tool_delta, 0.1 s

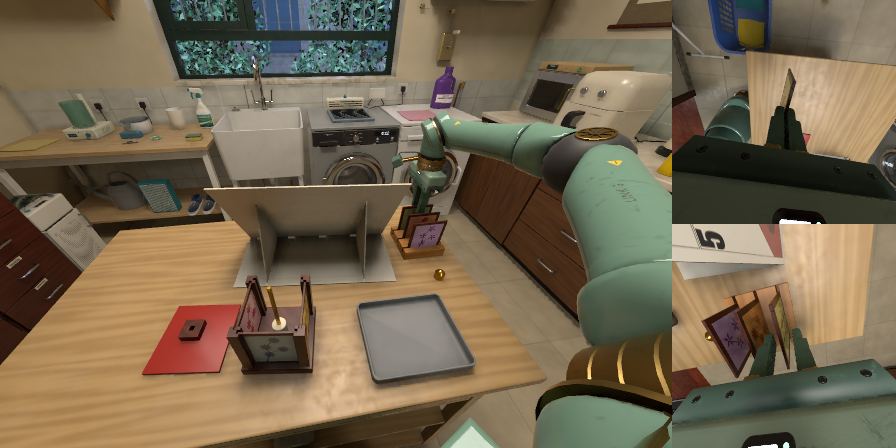R 241 384 576, -2 100 -1, -15 0 99, 24. L -582 232 141, 0 100 0, -1 0 100, 3. Base. Head -31 38. Camera 500, 0 62 79, 100 0 0

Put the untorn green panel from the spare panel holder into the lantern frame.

R500501505500500500500 L500500500500500500497 B500500500
